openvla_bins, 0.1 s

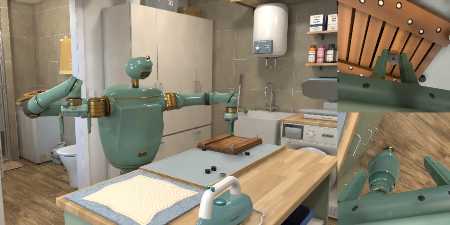R -429 85 1414, 0 99 14, -100 2 -9, 110. L 377 120 1856, 0 99 13, -52 11 -84, 23. Base. Camera 497, 0 -99 -14

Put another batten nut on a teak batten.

128 128 128 128 128 128 255 131 125 146 128 89 123 0 128 128 128
